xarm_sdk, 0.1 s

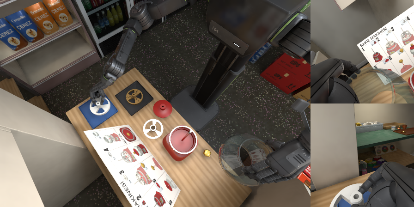R 717 -216 993, 46 49 -74, 73 -68 1, 8, tips 12 24 104, 13 52 105, 6 37 53, -8 34 49, -18 34 44. L 452 353 1238, 1 -14 -99, -100 -8 0, 81, tips 14 14 102, 18 -94 101, 3 -93 105, -11 -89 103, -24 -87 87. Base. Camera 682 199 1667, -25 -31 -92, -77 64 -1
right.set_servo_cartesian([716.6, -216.5, 992.7, 179.4, -42.6, 47.7])
right.set_gripper_position(86)
right.move_thumb(12.4, 23.8, 104.2)
right.move_index(13.4, 52.0, 105.1)
right.move_middle(5.5, 37.2, 53.4)
right.move_ring(-8.0, 33.9, 48.5)
right.move_little(-18.0, 33.6, 44.1)
left.set_servo_cartesian([451.8, 353.3, 1237.6, 179.8, -7.9, -85.7])
left.set_gripper_position(850)
left.move_thumb(14.0, 13.5, 102.0)
left.move_index(17.9, -93.9, 101.0)
left.move_middle(3.4, -93.2, 105.2)
left.move_ring(-10.6, -89.1, 102.7)
left.move_little(-24.0, -86.6, 86.5)
base.move(0.0, 0.0, 0.0)

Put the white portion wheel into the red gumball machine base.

right.set_servo_cartesian([690.3, -164.8, 1027.5, 180.1, -42.9, 54.3])
right.set_gripper_position(0)
right.move_thumb(14.0, 40.5, 99.2)
right.move_index(15.9, 36.2, 99.4)
right.move_middle(5.5, 37.7, 53.0)
right.move_ring(-8.1, 33.6, 48.7)
right.move_little(-17.7, 33.6, 44.0)
left.set_servo_cartesian([451.8, 353.6, 1238.1, 179.8, -7.9, -85.6])
left.set_gripper_position(840)
left.move_thumb(11.3, -2.9, 104.7)
left.move_index(18.0, -80.6, 104.6)
left.move_middle(3.2, -79.0, 107.2)
left.move_ring(-8.9, -82.8, 103.8)
left.move_little(-24.0, -86.8, 86.8)
base.move(0.0, 0.2, 0.0)
